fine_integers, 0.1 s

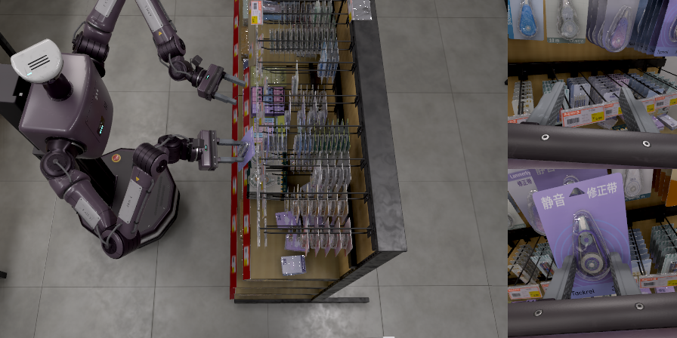R 622 -150 1252, 93 18 -31, 15 -98 -12, 40. L 595 88 1192, 95 -32 -1, -32 -95 0, 64. Base. Camera 689 -689 2490, -1 37 -93, 100 8 2
62244,-15042,125210,-23989,-759,-17192,3977,59522,8766,119239,20597,-3341,20334,6417,0,0,0

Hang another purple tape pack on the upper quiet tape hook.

63361,-13537,127334,-23984,-727,-17173,3335,59427,9155,119080,20702,-3521,20093,6417,1,-9,0
